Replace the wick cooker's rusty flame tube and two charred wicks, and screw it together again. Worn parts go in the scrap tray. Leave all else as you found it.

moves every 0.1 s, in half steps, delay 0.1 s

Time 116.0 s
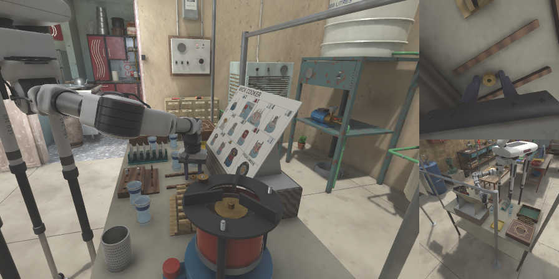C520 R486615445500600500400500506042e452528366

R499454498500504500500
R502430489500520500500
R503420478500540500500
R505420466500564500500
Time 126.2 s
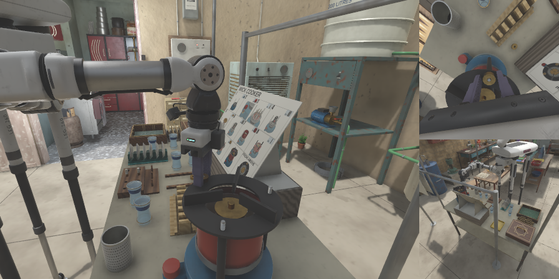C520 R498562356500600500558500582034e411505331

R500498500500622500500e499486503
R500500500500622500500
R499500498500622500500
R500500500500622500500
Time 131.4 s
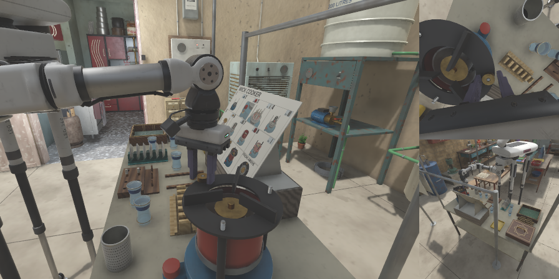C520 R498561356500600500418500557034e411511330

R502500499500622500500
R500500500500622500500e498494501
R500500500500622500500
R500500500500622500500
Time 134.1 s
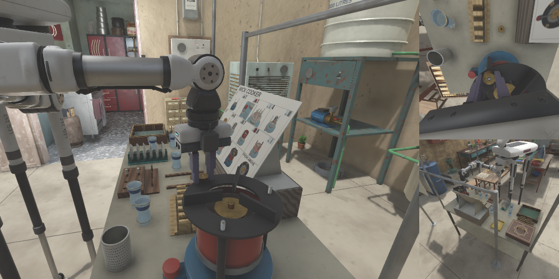C520 R498561355500600500587500550025e411503331

R498500501501376502500
R498500501500376500500
R498500501500378500500e501524496
R498500501500378500500
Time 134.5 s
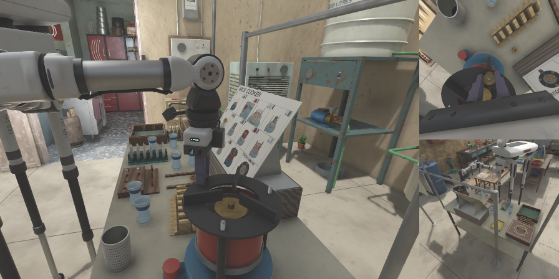C520 R498561356500600500514500599024e411506331

R498500501501378502500
R498500501501378502500
R498500501500378500500
R498500501500378500500
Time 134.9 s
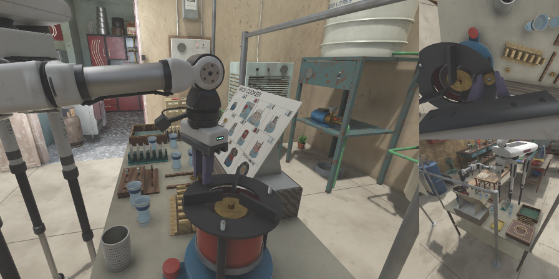C520 R498561356500600500431500573024e412510330

R498500501501376502500
R498500501501376502500
R498500501501378502500
R498500501501378502500
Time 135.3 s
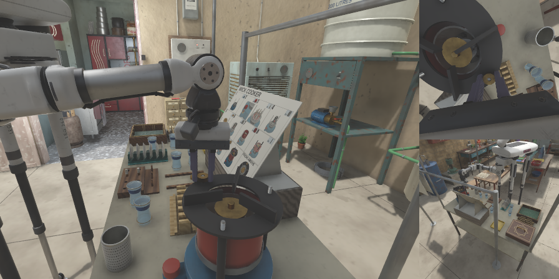C520 R498561356500600500400500491024e412512330

R496500501501378502500
R496500501501378502500
R496500501499378503500
R496500501499378503500
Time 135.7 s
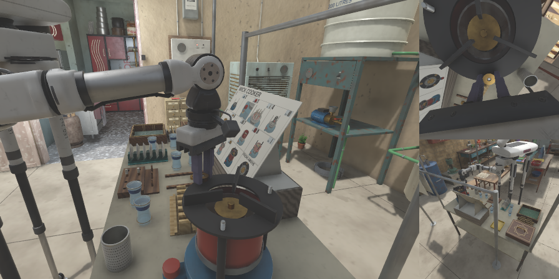C520 R498561356500600500454500411024e412514330

R496500501501386502515
R496500501501426502510
hold
hold
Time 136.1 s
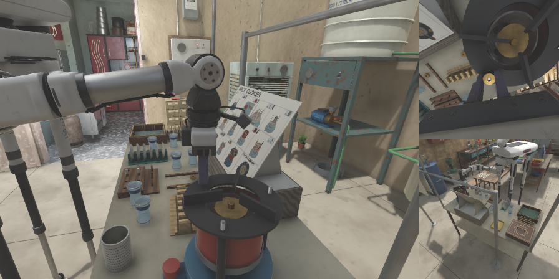C520 R498561356500600500507500400035e412515330

R500498500500500500500
hold
R500500500500508500500
R500500500500550500500
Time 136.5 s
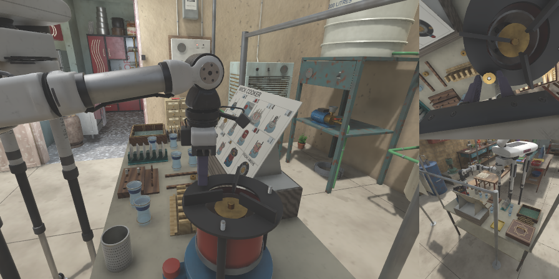C520 R498561356500600500507500400034e412515330

R500500500500596500500e500500500
R500500500500618500500
R500502500500622500500
R500500500498622501500
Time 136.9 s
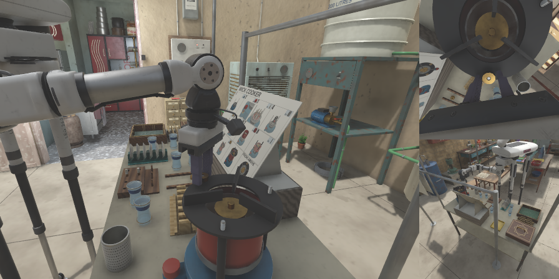C520 R498561356500600500434500425034e412514330

R500500500500622500500
R500500500500622500500
R499500498500622500500
R500498500499622498500e497498499
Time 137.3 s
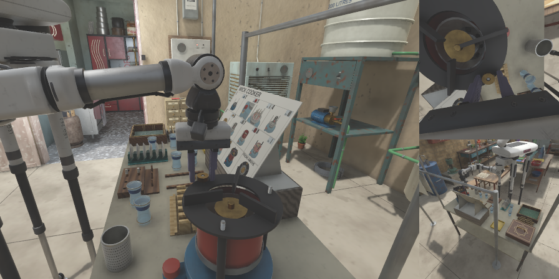C520 R498561356499600500400499505034e412512330

R500500500499622498500
R500500500500622500500
R500500500500622500500
R498500501500622500500
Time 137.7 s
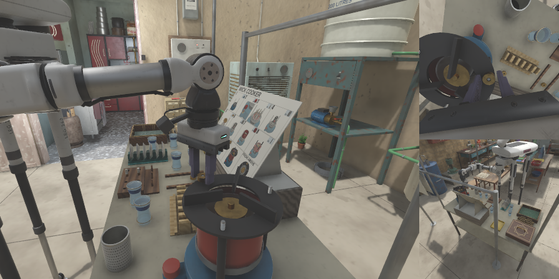C520 R498561356500600500433500574034e412511330

R500500500500622500500
R500500500500622500500
R500500500500622500500
R500500500500622500500
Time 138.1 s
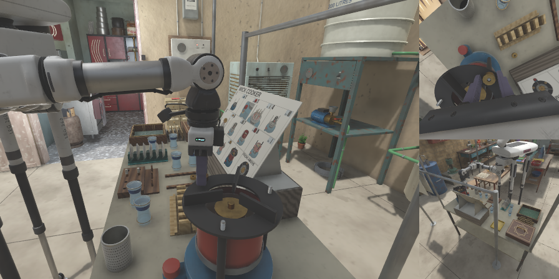C520 R498561356500600500516500599034e411508330

R500500500499622498500
R500500500498622501500
R500500500500622500500
R500500500500622500500
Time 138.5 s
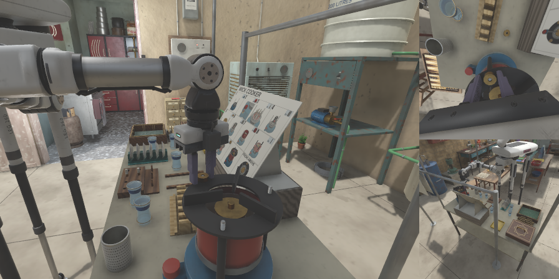C520 R498561356500600500587501549034e411504331

R500502500500622500500e497484503
R502500499500622500500
R500500500500614500466
R500498500500572500500
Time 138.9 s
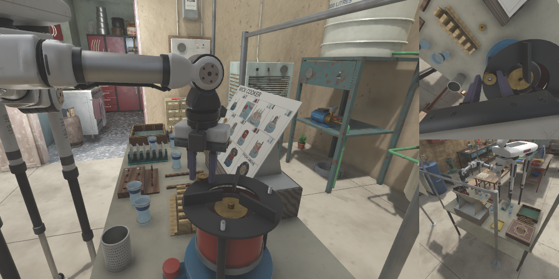C520 R498562356500600500593500463034e411500332

R501498502500528500500
hold
hold
hold
R498500501500448500500
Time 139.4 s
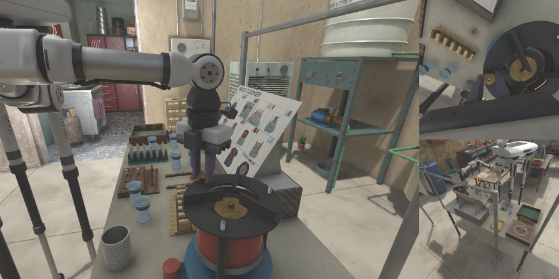C520 R498561356500600500582500443025e411498333

R498500501500398500500
R498500501501378502500e502528493
R498500501501376502500
R498500501500376500500
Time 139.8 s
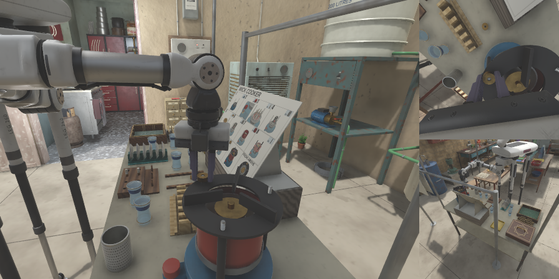C520 R498561356500600500600500508025e411503332

R498498501500376500500
R499498498500378500500
R500498500500378500500
R500498500500378500500
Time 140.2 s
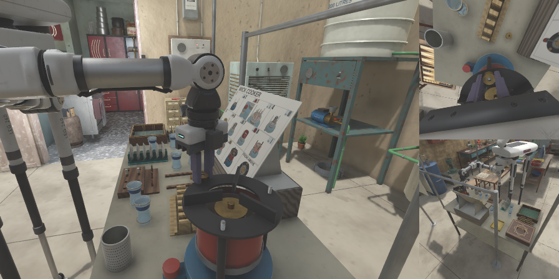C520 R498561356500600500564500576024e411505331

R500498500501378502500
R500498500500378500500
R500498500500378500500
R498498501500378500500
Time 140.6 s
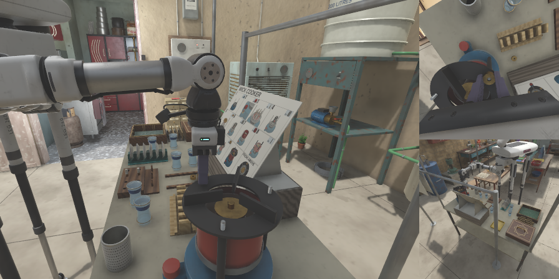C520 R498561356500600500481500598024e411508330

R498500501500378500500
R498500501501376502500
R498500501501376502500
R498500501501378502500
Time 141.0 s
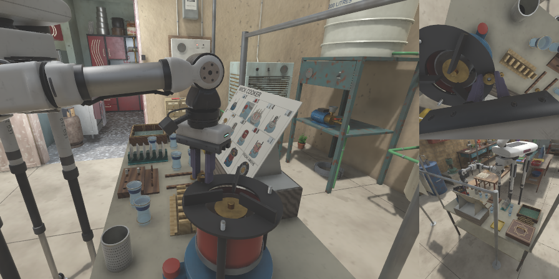C520 R498561356500600500406500535024e412511330

R498500501501378502500
R498500501501378502500e499516498
R498500501501378502500
R498500501501378502500
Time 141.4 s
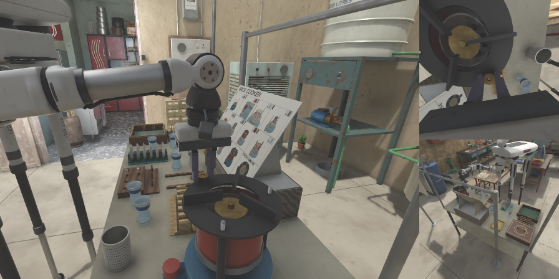C520 R498561356500600500409500459024e412513330

R498500501501378502500
R496500501498378501500
R496500501498386501514
R496500501499426503510
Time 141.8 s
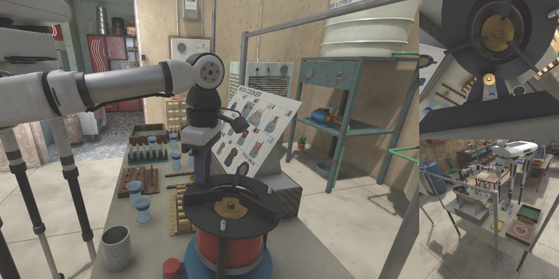C520 R498561356501600500485500401024e412515330

hold
R498500501
R500500500500508500500
R502500499500546500500
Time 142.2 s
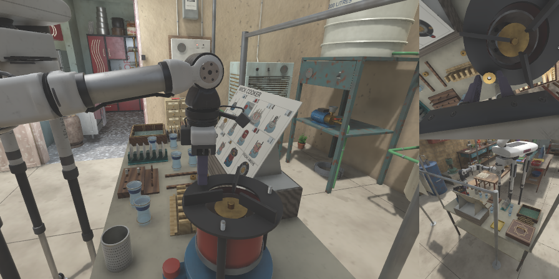C520 R498561356500600500507500400034e412515330

R500500500500588500500
R500498500500610500500
R500498500500614500500e503498501
R500500500500614500500
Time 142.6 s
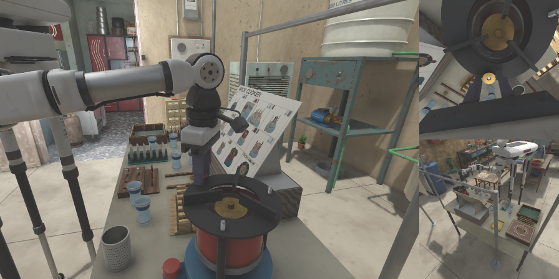C520 R498561356500600500455499410034e412514330

R500502500499614498500
R500500500499614498500
R498500501500614500500
R500500500500614500500
